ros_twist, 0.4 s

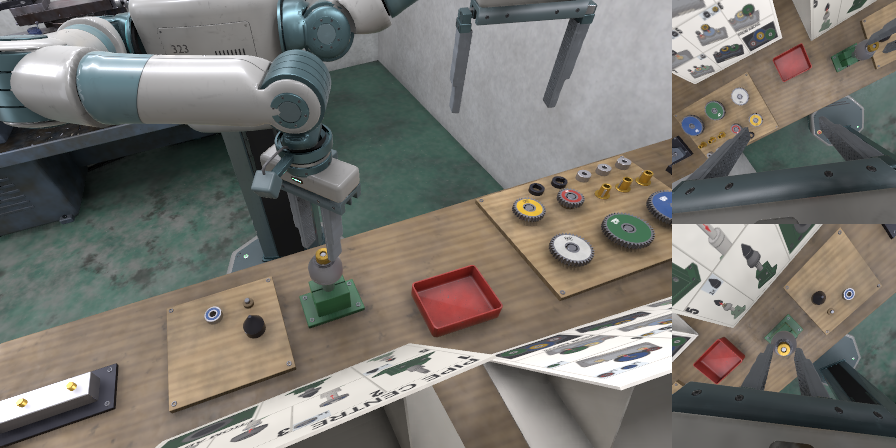R 523 233 178, 0 0 -100, -55 -84 1, 40. L 378 516 326, 0 0 -100, 0 -100 0, 128. Base. Camera 917 305 644, -68 -8 -73, -2 100 -8

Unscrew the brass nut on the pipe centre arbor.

right_twist: {linear: {x: -0.003, y: 0.001, z: -0.039}, angular: {x: 0.02, y: -0.01, z: -0.39}}
right_gripper: {position: 0.040}
left_twist: {linear: {x: 0.000, y: 0.000, z: 0.000}, angular: {x: 0.00, y: 0.00, z: 0.00}}
left_gripper: {position: 0.128}
cmd_vel: {linear: {x: 0.000, y: 0.000}, angular: {z: 0.000}}
